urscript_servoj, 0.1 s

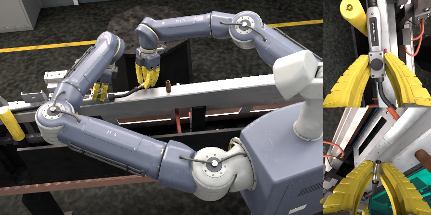R joints 107 -20 -120 47 -69 84 102, 620 255 1082, -6 16 -99, -94 -35 0, 16. L joints 100 55 -97 98 -146 125 73, 611 452 1102, 8 34 -94, 97 -26 -1, 31. Camera -341 451 2008, 65 -17 -74, -32 -95 -6
servoj([1.8632, -0.3545, -2.0979, 0.8155, -1.2042, 1.4652, 1.7721]) # right
rq_move(217) # right
servoj([1.7457, 0.9610, -1.6913, 1.7159, -2.5452, 2.1760, 1.2657]) # left
rq_move(183) # left

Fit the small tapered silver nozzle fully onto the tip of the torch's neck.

servoj([1.8604, -0.3728, -2.0972, 0.7968, -1.2033, 1.4706, 1.7743]) # right
rq_move(247) # right
servoj([1.7437, 0.9617, -1.6908, 1.7171, -2.5457, 2.1766, 1.2708]) # left
rq_move(247) # left
